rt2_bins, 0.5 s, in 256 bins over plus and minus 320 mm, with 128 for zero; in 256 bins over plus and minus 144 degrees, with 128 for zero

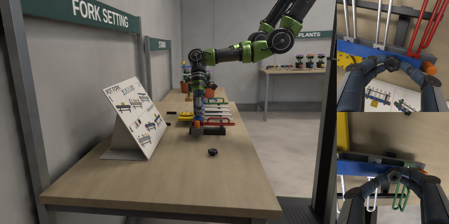R 602 -106 110, 4 -17 -98, 28 -94 18, 26, tips 0 -22 144, 12 21 146, -12 21 146. L 598 234 111, 1 -18 -98, -11 98 -18, 26, tips 0 22 144, 12 -21 146, -12 -22 146. Base. Camera 534 1370 396, 17 -95 -24, -99 -17 -4

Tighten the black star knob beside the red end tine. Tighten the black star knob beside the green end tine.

0 130 127 128 128 128 77 233 128 128 128 128 128 128 128 128 128 129 127 128 128 128 77 233 128 128 128 128 128 128 128 128 128 128 128 128
